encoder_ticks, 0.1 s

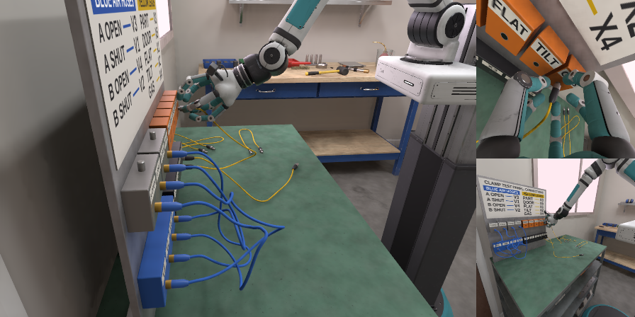R joints -22 43 102 41 -30 68, 775 198 278, 87 -1 -49, -4 -100 -5, 40, tips 0 -28 147, 31 -11 147, 16 23 146, -16 22 147, -27 -9 146. Torso joints 849. Base. Camera 638 1001 520, 1 -90 -45, -100 -1 1
1799,2534,3211,2515,1702,2819,40,0,-28,147,31,-11,147,16,23,146,-16,22,147,-27,-9,146,849,0,0,2048

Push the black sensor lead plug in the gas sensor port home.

1799,2536,3213,2507,1698,2827,31,0,-23,147,26,-8,147,15,19,146,-13,18,147,-23,-7,146,850,0,0,2048
